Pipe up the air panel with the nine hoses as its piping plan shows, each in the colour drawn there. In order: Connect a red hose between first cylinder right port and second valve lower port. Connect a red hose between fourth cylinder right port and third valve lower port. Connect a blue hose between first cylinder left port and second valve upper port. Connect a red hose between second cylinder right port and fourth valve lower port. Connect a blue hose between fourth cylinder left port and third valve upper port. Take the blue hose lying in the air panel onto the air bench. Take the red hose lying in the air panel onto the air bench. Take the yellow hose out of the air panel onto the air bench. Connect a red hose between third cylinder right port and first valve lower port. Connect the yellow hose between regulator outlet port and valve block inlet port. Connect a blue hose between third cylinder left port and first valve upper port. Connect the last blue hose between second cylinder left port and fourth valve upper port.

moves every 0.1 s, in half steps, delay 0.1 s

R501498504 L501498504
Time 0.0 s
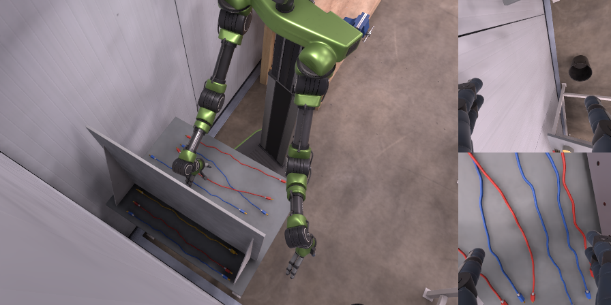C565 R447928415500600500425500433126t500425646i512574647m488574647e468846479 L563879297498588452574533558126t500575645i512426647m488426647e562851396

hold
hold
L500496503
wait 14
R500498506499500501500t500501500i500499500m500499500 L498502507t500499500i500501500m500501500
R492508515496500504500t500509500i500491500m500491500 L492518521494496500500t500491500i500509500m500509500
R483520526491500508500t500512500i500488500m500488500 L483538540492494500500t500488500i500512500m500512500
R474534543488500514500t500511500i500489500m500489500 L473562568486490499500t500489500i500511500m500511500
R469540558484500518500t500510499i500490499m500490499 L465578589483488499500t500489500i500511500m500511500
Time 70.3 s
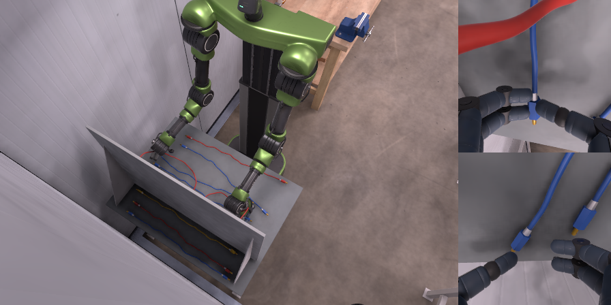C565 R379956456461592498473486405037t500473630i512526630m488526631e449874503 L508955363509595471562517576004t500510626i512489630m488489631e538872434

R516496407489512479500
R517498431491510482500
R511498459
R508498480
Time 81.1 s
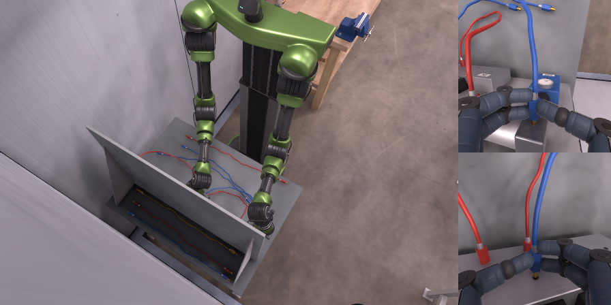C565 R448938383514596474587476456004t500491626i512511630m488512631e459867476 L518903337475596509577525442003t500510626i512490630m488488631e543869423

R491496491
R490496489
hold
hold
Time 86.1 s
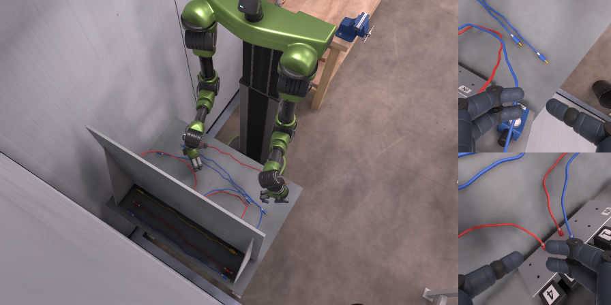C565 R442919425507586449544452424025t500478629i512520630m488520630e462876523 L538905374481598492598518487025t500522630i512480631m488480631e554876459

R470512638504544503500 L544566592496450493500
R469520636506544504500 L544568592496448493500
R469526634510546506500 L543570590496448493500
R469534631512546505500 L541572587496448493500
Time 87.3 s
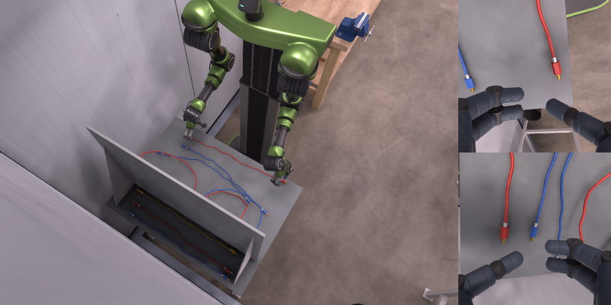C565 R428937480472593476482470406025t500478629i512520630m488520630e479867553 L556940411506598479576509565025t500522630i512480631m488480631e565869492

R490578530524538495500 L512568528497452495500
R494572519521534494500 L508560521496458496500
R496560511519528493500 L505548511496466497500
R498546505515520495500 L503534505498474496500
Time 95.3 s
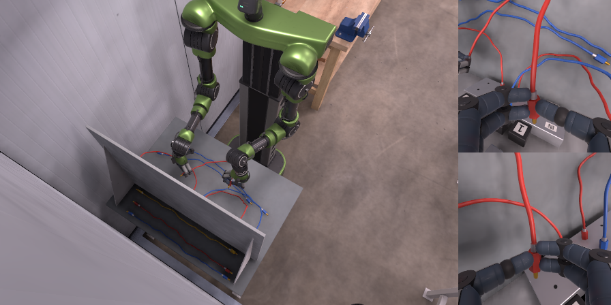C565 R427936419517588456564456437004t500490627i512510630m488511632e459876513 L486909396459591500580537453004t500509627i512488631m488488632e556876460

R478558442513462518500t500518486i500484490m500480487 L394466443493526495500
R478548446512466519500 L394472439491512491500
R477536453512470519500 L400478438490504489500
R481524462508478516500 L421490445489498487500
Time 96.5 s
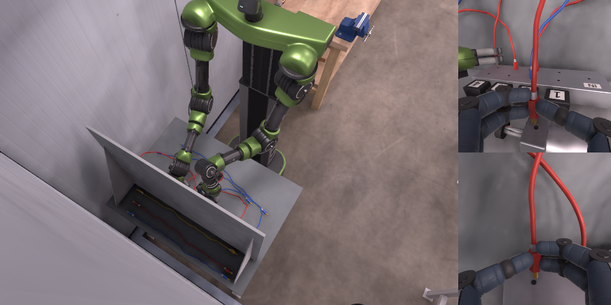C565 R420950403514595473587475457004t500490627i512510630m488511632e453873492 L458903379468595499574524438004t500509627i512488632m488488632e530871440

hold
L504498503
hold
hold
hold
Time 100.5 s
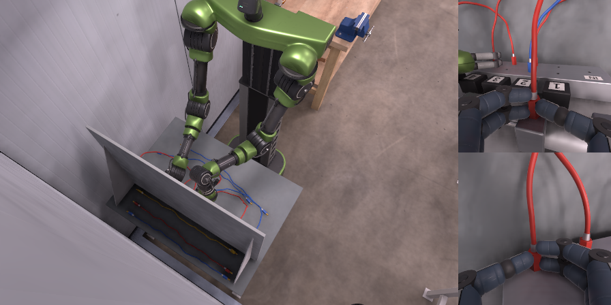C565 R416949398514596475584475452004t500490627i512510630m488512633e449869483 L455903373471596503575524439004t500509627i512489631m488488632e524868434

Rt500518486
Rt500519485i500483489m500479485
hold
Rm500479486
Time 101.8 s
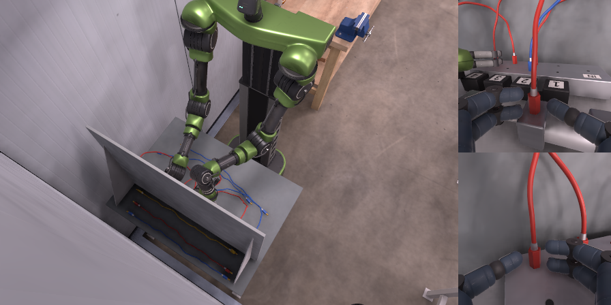C565 R416947399514596475584475452026t500478630i512520630m488521630e450870485 L456901373471596502575525439026t500522630i512479631m488479631e524868434

R505454520495510494500 L538470522512502514500t500499500
R506450521492516488500 L565474523519504524500
R510444529491522487500 L593474521521504530500
R512442538488524486500 L606476516519494529500
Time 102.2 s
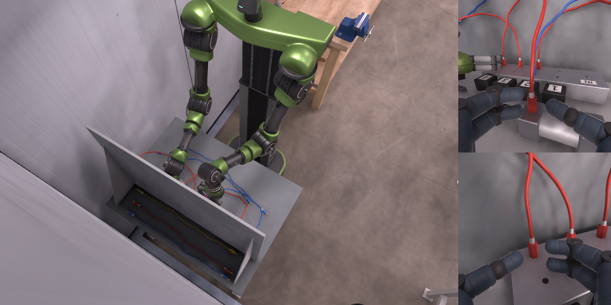C565 R417939402516594471580470448025t500479630i512520631m488520630e451872489 L463896376463592509572535440024t500521629i512480631m488480631e529870436

R514440547488526486500 L608478511514478524500
R514444555487528488500 L606484506510466520500
R515446562487530488500 L605488499506458517500
R517450570488530490500 L606494494503454514500
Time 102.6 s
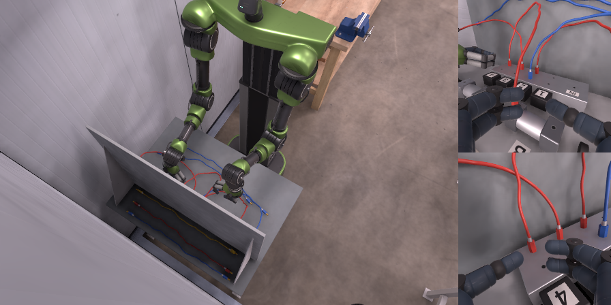C565 R419930409518591463569461439025t500479630i512520631m488520630e453874498 L479893377449585511572549451024t500521629i512480631m488480631e541874441

R516454577489530492500 L609498490501452511500
R517458583490530494500 L615502488500450509500
R517464588490532494500 L616506487499450507500
R519468591493532495500 L617510484498450505500
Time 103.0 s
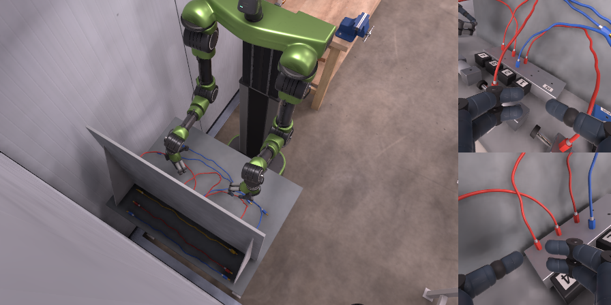C565 R422922422514587453555454430025t500479630i512520631m488520630e459876514 L499893375442581495580555475024t500521629i512480631m488480631e551876452

R518474594494532496500 L616516482496452502500
R517480597496532500500 L615522480496450500500
R517486597496532500500 L613528480496450500500
R515490598498534501500 L610534479496450497500
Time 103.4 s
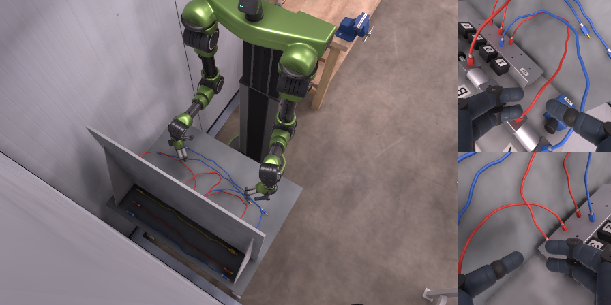C565 R424919435507586449543451424025t500479630i512520631m488520630e465876525 L515895372444580480583556493024t500521629i512480631m488480631e554876458

R514496596499534503500 L606540480497450495500
R512502592502534504500 L601548479498450492500
R511508589504532503500 L596556481500450491500
R511512584506532504500 L589562480502450490500
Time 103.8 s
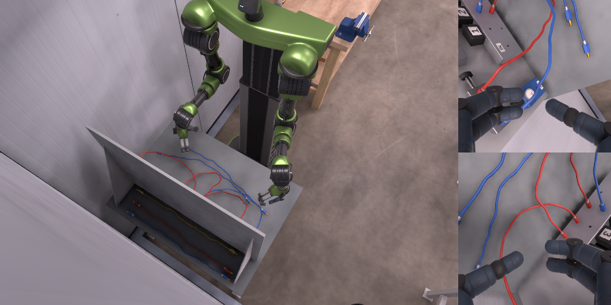C565 R426918450496586448529451417025t500479630i512520631m488520630e472873539 L532902368453581465582554515024t500521629i512480631m488480631e555876464

R508516579506532504500 L582570481504450489500
R505522573509532504500 L576576482503452487500
R503526568509532504500 L568584484504452487500
R502532562511532504500 L560590486506452486500
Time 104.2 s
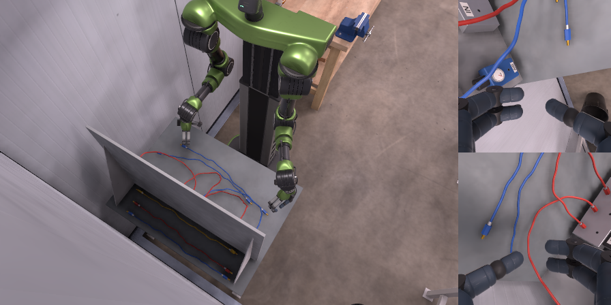C565 R426921463486587453514455412025t500479630i512520631m488520630e478869548 L546913364469584456578550538024t500521629i512480631m488480631e554876466

R501536555511532504500 L551596486509452487500
R499540547513532503500 L543604488511452486500
R496544542514532502500 L535608489512454487500
R494546532513530500500 L525606492512458487500
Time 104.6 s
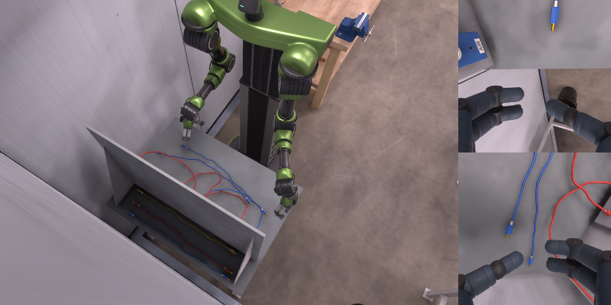C565 R426927472477589462499461408025t500479630i512520631m488520630e480867552 L554929362487588454568542560024t500521629i512480631m488480631e554876463

R493550526515530499500 L518602496513462489500
R489552519515530499500 L512594496513466491500
R489556514517530498500 L503584501512470492500
R487558506517528498500 L479560512512484492500
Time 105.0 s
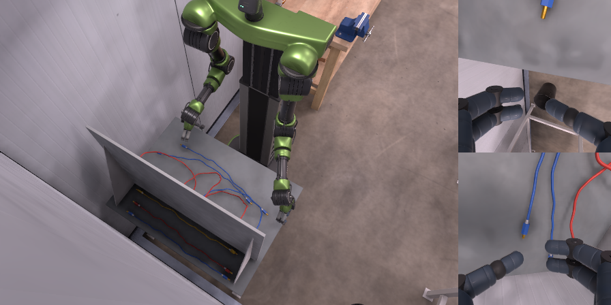C565 R425935476472592474483468407025t500479630i512520631m488520630e479868550 L557946361501591459556534576024t500521629i512480631m488480631e554876456

R485560501519528497500 L453538528513500489500
R483562493518528496500 L423524543516516488500
R482564487518528496500 L402518554519526484500
R482562482515526495500 L395516554519530484500
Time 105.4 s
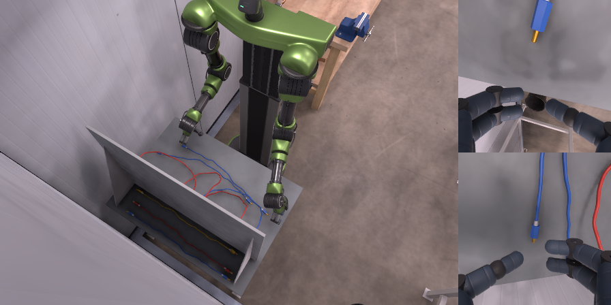C565 R422946476470595489466479408025t500479630i512520631m488520630e473872540 L548953366507594467559522577024t500521629i512480631m488480631e553876452

R483556479515522495500 L402516549519528484500
R484546481512518496500 L421512539516524488500
R490534485510514497500 L441510529513518491500
R494520492 L467504519509512496500
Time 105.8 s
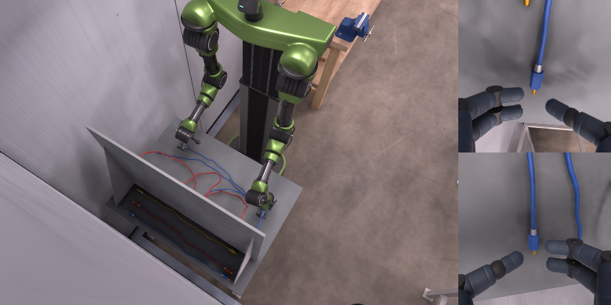C565 R419955473471596500456486411025t500479630i512520631m488520630e468875530 L534955373511596474571510570024t500521629i512480631m488480631e550876450

hold
hold
R501500502
L499500503
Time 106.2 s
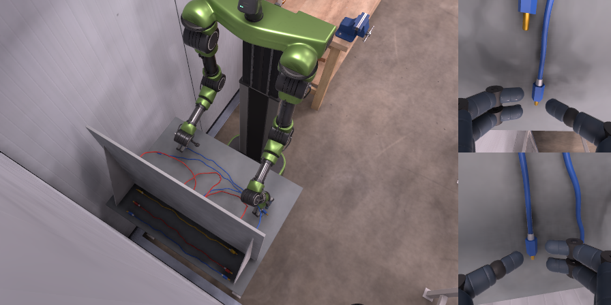C565 R419956472472596501454488412025t500479630i512520631m488520630e467875528 L532956374511596476573508568024t500521629i512480631m488480631e550876449

hold
R500502500
R502512499501504497500 L500508504
R502522499501508497500 L499518507
R502526499503508496500 L499526507501498502500
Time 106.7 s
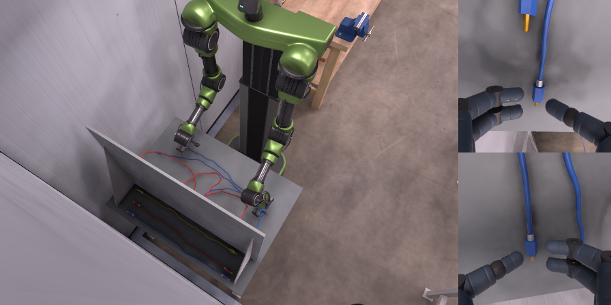C565 R419956472472596501454488412025t500479630i512520631m488520630e467875528 L532956374511596476573508568024t500521629i512480631m488480631e550876449

R502526499 L498530505
R501522502504502498500 L499526503
R501516502 L501520502
R501508502502500499500
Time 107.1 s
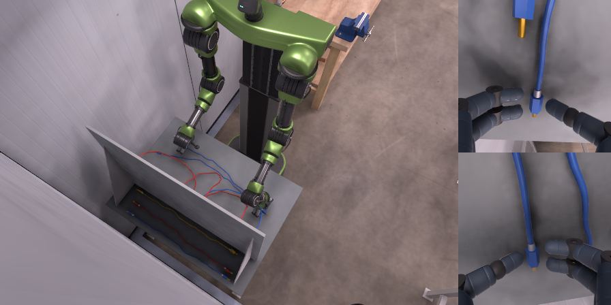C565 R419961472474596504451490413025t500479630i512520631m488520630e465876525 L531961375511597477572508568024t500521629i512480631m488480631e549876448

hold
hold
R500504500 Lt500501501
hold
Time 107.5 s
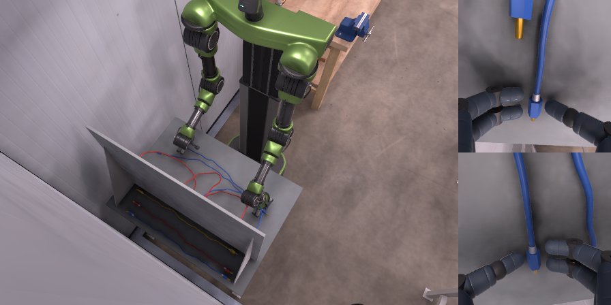C565 R419961472474596505451491413024t500480628i512520631m488520630e465876524 L531962375511597477572508569023t500520628i512480631m488480631e549875447

Lt500502502
Rt500503501i500496500m500496500 Lt500498502i500504500m500504500
R500506500t500504501i500495500 L500506500t500496501i500505500m500505500
R500508500i500495500m500495500 L500508500i500505500m500505500
R500510500t500503501i500495500m500495500 L500510500t500496501i500505500m500505500
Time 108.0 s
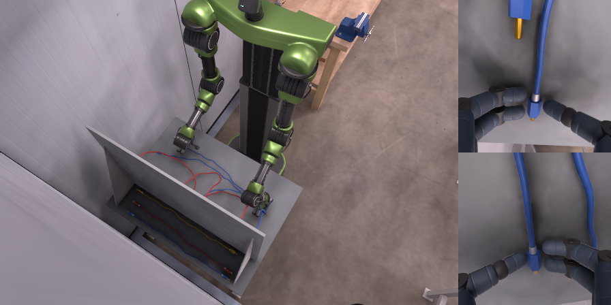C565 R419962472474596505451491413016t500484628i512516630m488516630e465876524 L532962375511597477572508569015t500516628i512484630m488484631e549875447

R500512500t500503501i500495500m500495500 L497512499t500496501i500505500m500505500
Rt500503501m500495500 Li500505500m500505500
Rt500498502i500496501m500500501 Lt500502502i500504501m500501500
Rt500501500i500498500m500497499 L501510502t500499500i500501500m500503498
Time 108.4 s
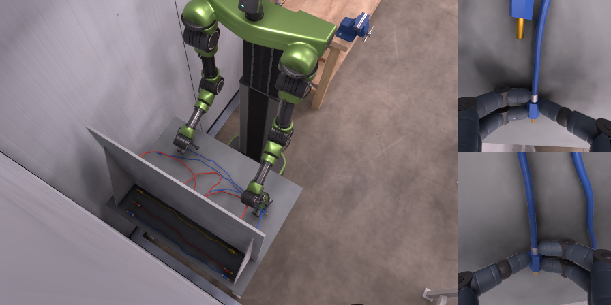C565 R419962472474596505451491413009t500487628i512513629m488513631e465876524 L531962375511597477572509569008t500513628i512487630m488487631e549875447

Rt500509495i500493497m500492495
R501508502t500506497i500496498m500494496 L501508502t500497500
R501504502i500496499m500494497 L501506502i500501500
R501500502t500505498i500496499 L501502502
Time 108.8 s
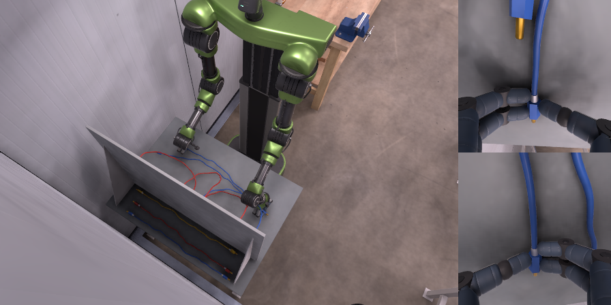C565 R419962472474596504451491413007t500488626i512511628m488512630e465876524 L531962375511597477572509569008t500513627i512487629m488487631e549875447

R501498502 L501500502
R501492502t500507497i500495498m500493496 L501494502t500497499i500503499m500504498
R501488502498500501500 L501490502
R501480502496500502500t500508496i500493497m500492496 L501484502
R502476504495500503500 L501476502t500496498i500504499m500505498
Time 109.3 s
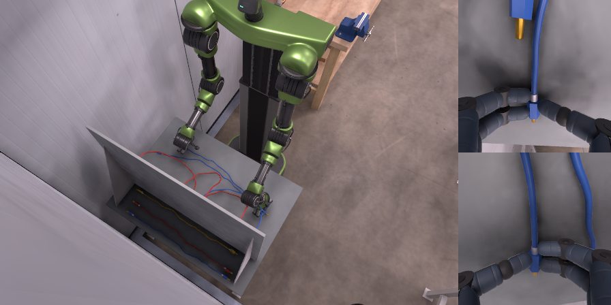C565 R419961471474596504451491413006t500489626i512512629m488512630e465876525 L531961375511597477572508569008t500512628i512487629m488487631e549876448

R502468504493500504500t500508496i500492497m500491496 L501468502t500495497m500506497
R502464504494500505500i500492496m500490495 L501464502i500505498
R501470502t500509495i500491496 L501472502t500494497m500506497
Lt500493497
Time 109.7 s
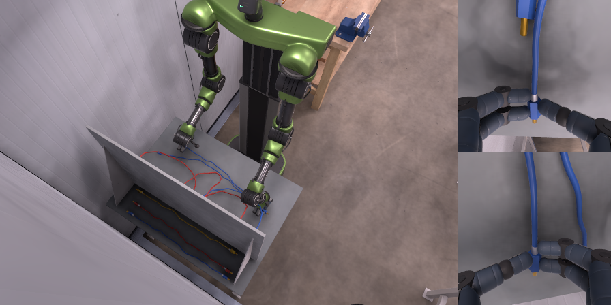C565 R419956472472596501451487414005t500489626i512511630m488511631e467875528 L531957375511597476572509568007t500512628i512488630m488488630e550876449

R500494500498500501500t500510494i500490495m500489494 Lt500493496i500506497m500507496
R501498502 Lt500493496
Rt500511494i500489494m500488493
Lt500492496i500507497m500509496
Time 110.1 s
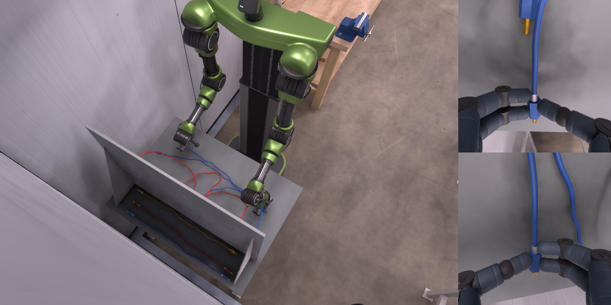C565 R419955471471596500451486414005t500490626i512511630m488511631e467875529 L531955375511597477572508568006t500511627i512488630m488488630e550876450

Rt500512493i500488493m500487492 L504498507
R504492500496494502500 L517496530t500491495i500508496m500509495
R508484498493488504500 L532494556
R512474496487480504500 L545492576t500490494i500509495m500510494
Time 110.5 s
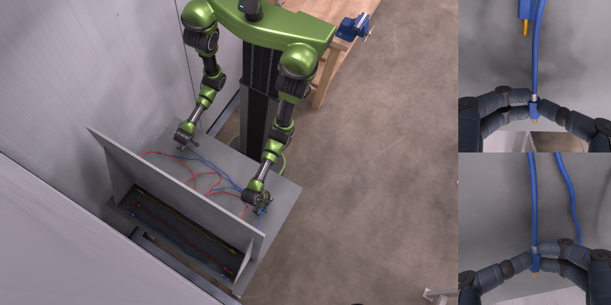C565 R419954472471596500452485414004t500490626i512511630m488511631e468875529 L532955376511597477572508568005t500511627i512488630m488488631e550876451

R513464496483474506500 L549490585
R514458493481472507500 L551490589t500489494i500510495m500511494
R513454491481470507500 L549488585498502501500
R511454490482468504500 L531482567496506504500t500489493i500511494m500512493
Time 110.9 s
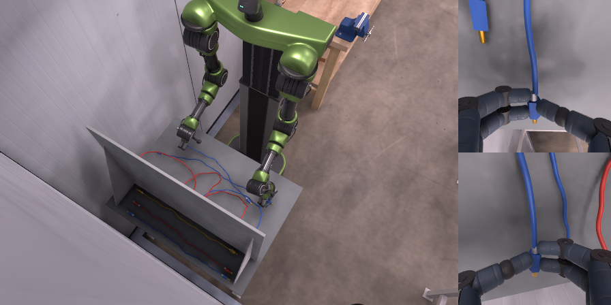C565 R421950470469594489463477410004t500490626i512511630m488511631e470874536 L539954388511597476572509569005t500510627i512488630m488488631e557876464

R510452488482468504500 L509470545489514510500
R507450487484468504500 L484452530484522517500t500488492i500512493m500513492
R504448487483468502500 L466436526482528522500
R503446487483466502500 L449420528479534526500i500513493m500514492
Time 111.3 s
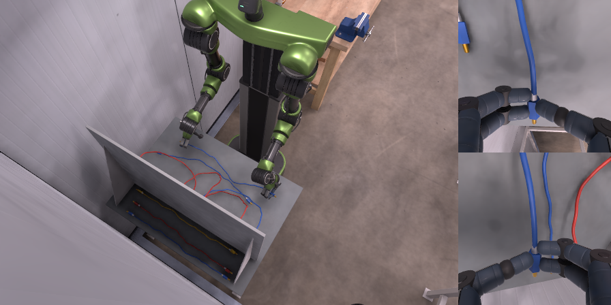C565 R423942468470592474480467408004t500490626i512511630m488511631e473872543 L542950396505596472576515564004t500509627i512488631m488488631e563874476

R500446487483466502500 L436410528480536528500
R497444486485466501500 L423402529481536529500t500487491i500514492m500515491
R496442482487466500500 L413398528483536529500t500486490
R492442479488464499500 L403398526487536527500i500514491m500516490
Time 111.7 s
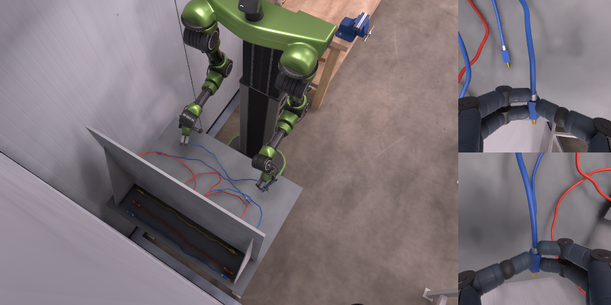C565 R423932465477588460499458409004t500490626i512511630m488511631e478869547 L530934401482591462583535544004t500509627i512489631m488488631e574869486

R488442477488464499500 L398400524488536526500t500485490
R486442476490464498500 L393404522492536524500i500515491
R484442472492464497500 L390410521493534521500t500485489i500515490m500517489
R481442471494464496500 L383414520495534521500t500484488
